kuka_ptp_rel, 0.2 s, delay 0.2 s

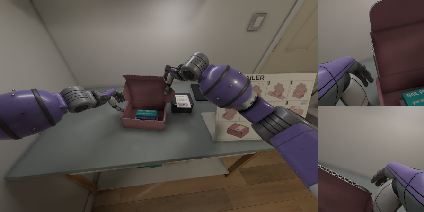R joints 93 38 -51 99 38 -68 61, 666 -117 954, 26 32 -91, 97 -12 23, 92, tips 15 -7 124, 21 100 125, 4 100 125, -12 101 122. L joints 113 49 -95 98 47 -33 73, 639 115 875, 17 -41 -90, -98 6 -21, 50, tips 16 -15 124, 21 -80 125, 4 -80 125, -13 -81 122. Torso joints 350. Base. Head -9 41. Camera 191 -13 1237, 74 -11 -66, -15 -99 0

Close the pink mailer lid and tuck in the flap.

R: PTP_REL {A1 -1.12, A2 1.43, A3 0.40, A4 2.94, A5 -0.28, A6 -0.76, A7 1.16}
R: GRIP(91.7)
L: PTP_REL {A1 1.02, A2 0.39, A3 0.16, A4 0.69, A5 1.31, A6 -0.76, A7 -0.71}
L: GRIP(64.3)
L: SET_thumb({thumb_x -0.1, thumb_y 2.1, thumb_z -0.5})
L: SET_index({index_x 0.0, index_y -1.5, index_z 0.0})
L: SET_middle({middle_x 0.0, middle_y -1.4, middle_z 0.0})
L: SET_ring({ring_x 0.0, ring_y -1.1, ring_z 0.0})
